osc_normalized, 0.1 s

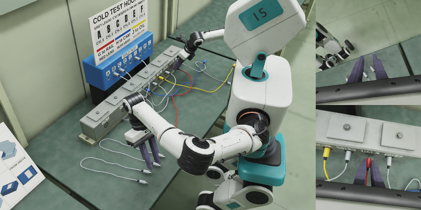R 466 -446 77, 41 -14 -90, -31 -95 1, 14. L 370 347 200, -32 19 -93, 50 87 0, 27. Base. Camera 185 977 1103, 19 -71 -68, -96 -28 1

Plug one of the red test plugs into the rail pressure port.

[0.014, -0.005, -0.001, 0.000, 0.000, 0.000, 1.00, 0.000, 0.000, 0.000, 0.000, 0.000, 0.000, 0.57, 0.000, 0.000, 0.000]
